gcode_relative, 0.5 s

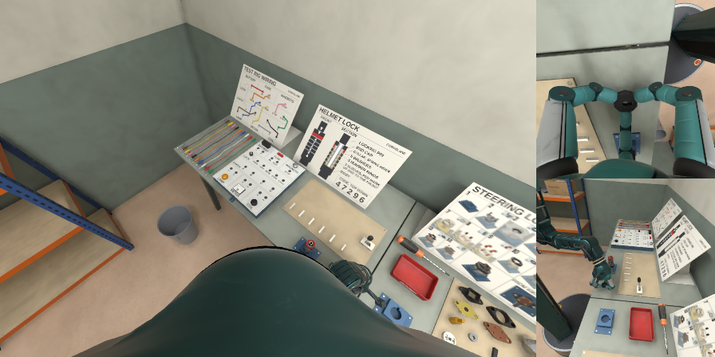R 199 -272 21, 0 0 -100, -18 98 0, 28, tips 0 -22 135, 19 11 135, -19 11 135. Base. Camera 102 -2 833, 57 -1 -82, -2 -100 0

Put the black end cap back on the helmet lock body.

G91 G1 X54.5 Y49.9 Z68.9 A0.2 B-0.1 C0.5 S13.1
